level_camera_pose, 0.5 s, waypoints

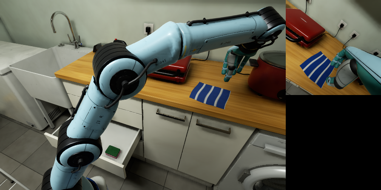R 367 344 576, -1 100 -1, 34 1 94, 43, tips 18 25 148, 25 85 149, 5 85 149, -15 85 145, -32 88 130. Camera 1000, -1 62 79, 100 2 0
R592586394499600499534501594043t500500500i500500500m500500500r500500500l500500500

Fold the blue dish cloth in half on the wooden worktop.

R593586399500600500539500592038t500503500i500499499m500499500r500499500l500498500
